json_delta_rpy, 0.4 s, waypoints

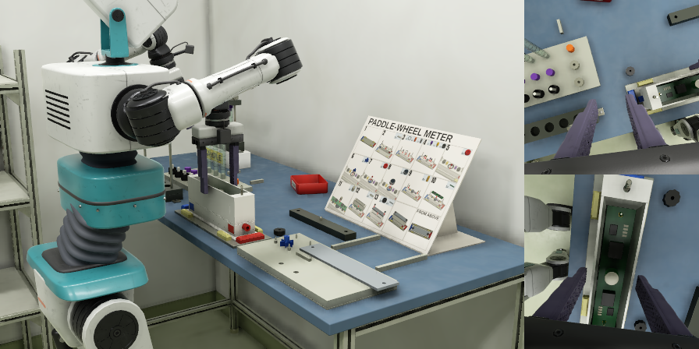R 353 45 110, 0 0 -100, 100 -4 0, 76. L 374 262 250, 33 -6 -94, -18 -98 0, 44. Base. Camera -457 -1385 550, 54 81 -24, 83 -55 -1

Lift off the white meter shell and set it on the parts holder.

{"right": {"position": {"x": 0.9, "y": -0.3, "z": -5.7}, "rotation": {"roll": 0.3, "pitch": -0.2, "yaw": 0.0}, "grip": 0.38}, "left": {"position": {"x": -0.2, "y": 0.1, "z": -0.2}}}
